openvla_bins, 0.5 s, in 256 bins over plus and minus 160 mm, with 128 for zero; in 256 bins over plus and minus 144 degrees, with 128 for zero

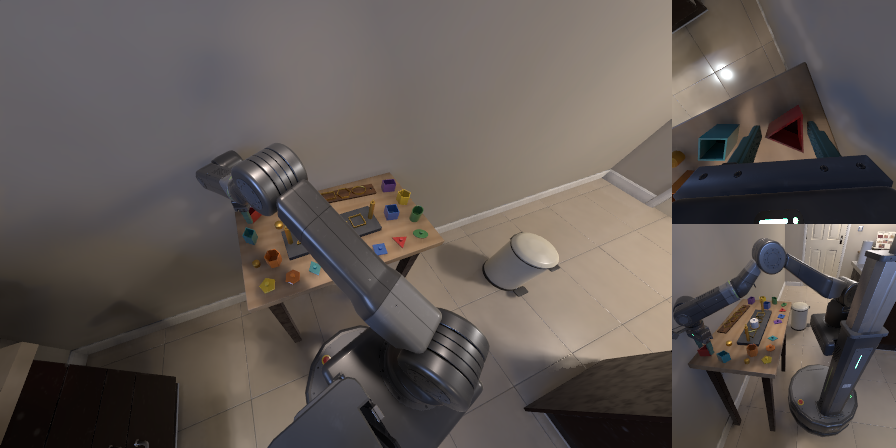R -326 -42 865, 0 61 79, -1 -79 61, 65. Base. Head 54 52. Camera 1519, 0 -61 -79

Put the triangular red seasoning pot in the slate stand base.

128 128 129 128 128 128 91 128 128 128 128 128
